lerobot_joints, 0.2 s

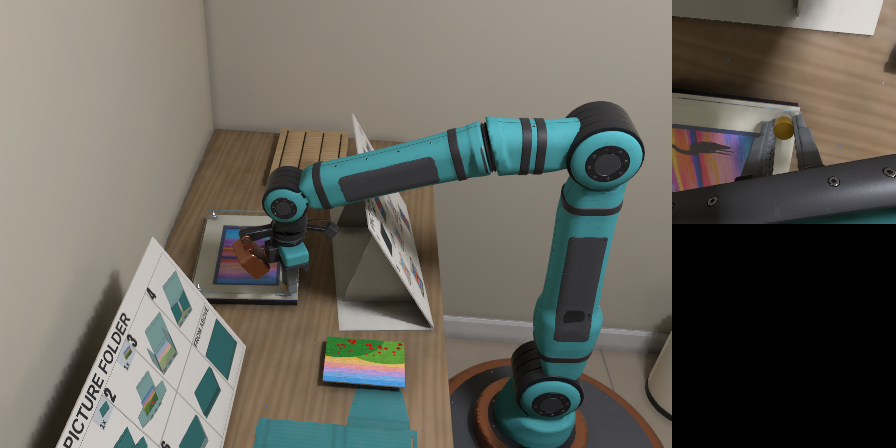R joints -44 0 111 -1 70 -26, 471 398 52, -1 -2 -100, -94 33 0, 21. Base. Camera -342 1015 1001, 59 -53 -61, -65 -76 4
{"j1.pos": -44.4, "j2.pos": 0.0, "j3.pos": 111.2, "j4.pos": -0.6, "j5.pos": 69.6, "j6.pos": -26.1, "grip.pos": 19, "forward.pos": 0.0, "left.pos": 0.0, "turn_left.pos": 0.0}

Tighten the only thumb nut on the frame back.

{"j1.pos": -44.4, "j2.pos": -0.2, "j3.pos": 111.4, "j4.pos": -0.8, "j5.pos": 69.1, "j6.pos": -20.5, "grip.pos": 12, "forward.pos": 0.1, "left.pos": -0.1, "turn_left.pos": 0.0}
